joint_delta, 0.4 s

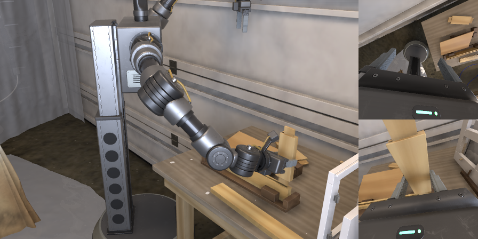R joints 72 85 -119 79 29 38 84, 513 -588 171, 78 54 -31, 57 -82 0, 56. L joints 144 1 -122 81 -72 58 164, 505 66 493, 0 0 -100, 0 -100 0, 110. Torso joints 732. Camera 120 -1552 731, 5 92 -39, 100 -6 -2

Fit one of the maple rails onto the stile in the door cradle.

R481490498488526498510481
